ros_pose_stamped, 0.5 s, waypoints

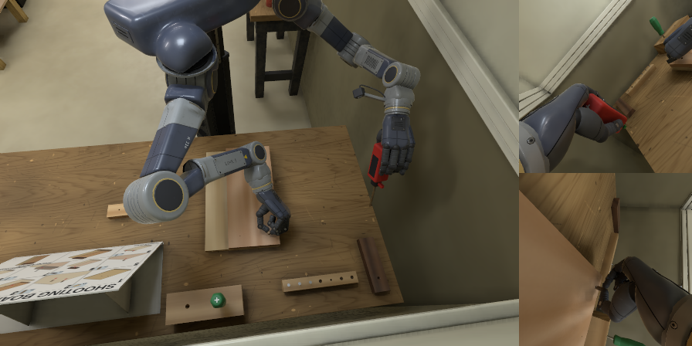R 412 -329 53, 23 -75 -62, 96 30 0, 0, tips 18 35 107, 19 53 109, 7 44 64, -10 41 58, -22 41 52. L 561 -22 185, 30 -35 -89, -34 83 -44, 30, tips 33 -24 123, 17 -72 126, 4 -66 124, -12 -62 121, -27 -85 110. Base. Camera 490 -516 819, -26 38 -89, 80 59 2
right_pose: {position: {x: 0.4117, y: -0.3293, z: 0.0527}, orientation: {x: 0.534, y: 0.724, z: -0.259, w: 0.353}}
right_gripper: {position: 0.0000}
right_thumb: {thumb_x: 0.0176, thumb_y: 0.0350, thumb_z: 0.1069}
right_index: {index_x: 0.0191, index_y: 0.0527, index_z: 0.1085}
right_middle: {middle_x: 0.0066, middle_y: 0.0444, middle_z: 0.0640}
right_ring: {ring_x: -0.0097, ring_y: 0.0415, ring_z: 0.0575}
right_little: {little_x: -0.0216, little_y: 0.0414, little_z: 0.0521}
left_pose: {position: {x: 0.5611, y: -0.0216, z: 0.1853}, orientation: {x: -0.205, y: 0.950, z: -0.208, w: 0.111}}
left_gripper: {position: 0.0304}
left_thumb: {thumb_x: 0.0326, thumb_y: -0.0240, thumb_z: 0.1230}
left_index: {index_x: 0.0173, index_y: -0.0723, index_z: 0.1256}
left_middle: {middle_x: 0.0040, middle_y: -0.0665, middle_z: 0.1236}
left_ring: {ring_x: -0.0124, ring_y: -0.0619, ring_z: 0.1211}
left_little: {little_x: -0.0274, little_y: -0.0848, little_z: 0.1098}
base: {forward: 0.0000, left: 0.0000, turn_left: 0.000}

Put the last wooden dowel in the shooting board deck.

right_pose: {position: {x: 0.4119, y: -0.3281, z: 0.0467}, orientation: {x: 0.534, y: 0.724, z: -0.259, w: 0.353}}
right_gripper: {position: 0.0005}
right_thumb: {thumb_x: 0.0183, thumb_y: 0.0400, thumb_z: 0.1048}
right_index: {index_x: 0.0199, index_y: 0.0483, index_z: 0.1060}
right_middle: {middle_x: 0.0066, middle_y: 0.0440, middle_z: 0.0643}
right_ring: {ring_x: -0.0098, ring_y: 0.0410, ring_z: 0.0580}
right_little: {little_x: -0.0210, little_y: 0.0402, little_z: 0.0532}
left_pose: {position: {x: 0.5610, y: -0.0221, z: 0.1860}, orientation: {x: -0.203, y: 0.951, z: -0.207, w: 0.109}}
left_gripper: {position: 0.0155}
left_thumb: {thumb_x: 0.0226, thumb_y: -0.0640, thumb_z: 0.1060}
left_index: {index_x: 0.0194, index_y: -0.0443, index_z: 0.1164}
left_middle: {middle_x: 0.0050, middle_y: -0.0542, middle_z: 0.1181}
left_ring: {ring_x: -0.0125, ring_y: -0.0621, ring_z: 0.1212}
left_little: {little_x: -0.0273, little_y: -0.0848, little_z: 0.1098}
base: {forward: 0.0000, left: 0.0001, turn_left: 0.001}
